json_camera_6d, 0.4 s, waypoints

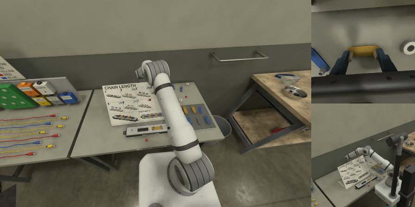R -112 -82 977, 1 64 77, -99 12 -10, 58. Base. Camera 1580, 0 -64 -77
{"arm": {"position": [-0.112, -0.082, 0.977], "rotation": [0.158, 0.755, -0.636, -0.987, 0.125, -0.097], "gripper": 0.058}, "base": [0.000, 0.000, 0.000]}

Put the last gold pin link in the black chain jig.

{"arm": {"position": [-0.112, -0.174, 0.868], "rotation": [-0.141, 0.761, -0.633, -0.990, -0.108, 0.090], "gripper": 0.050}, "base": [0.000, 0.000, 0.000]}
